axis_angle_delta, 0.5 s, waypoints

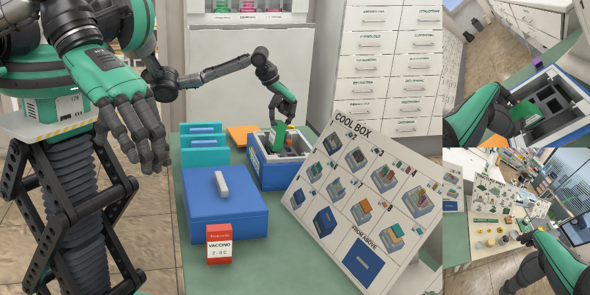R 529 -249 400, 1 0 -100, 100 0 1, 96, tips 15 -12 123, 21 106 124, 4 106 125, -13 107 122, -28 104 102. L 345 541 151, -6 -19 -98, -71 -68 18, 15, tips 16 -25 124, 15 -65 125, 7 -45 63, -10 -43 56, -22 -42 51. Base. Camera 922 -587 630, -53 74 -41, 81 59 1

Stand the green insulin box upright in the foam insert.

right position: 0.0 0.0 0.0; rotation: 0.03 1.00 0.04 0.3
left position: -0.4 -1.6 -1.9; rotation: 0.96 -0.27 0.00 9.3; gripper: 0.0; thumb: 0.2 -2.8 -1.0; index: 0.5 2.7 -1.2; ring: 0.0 0.0 0.0; little: 0.0 0.0 0.0
base: 0.0 0.0 -0.1
